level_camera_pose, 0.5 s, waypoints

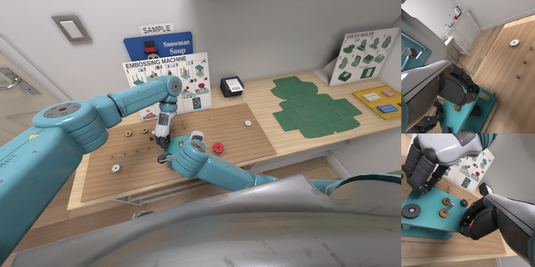R -17 491 235, 0 100 5, 20 -5 98, 17, tips 15 30 124, 24 63 125, 6 63 125. L -142 491 276, 0 100 -5, 19 5 98, 17, tips 14 -32 124, 24 -63 124, 6 -64 125. Base. Camera 623, 0 85 53, 100 0 0
R496623309500600505520495598017t500500500i500500500m500500500 L464623319500600495519505598017t500500500i500500500m500500500 B500500500

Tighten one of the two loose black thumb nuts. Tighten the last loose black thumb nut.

R496622309499600505478495597020t500499500i500501500m500501500 L465622318501600495479505598020t500501500i500498500m500498500
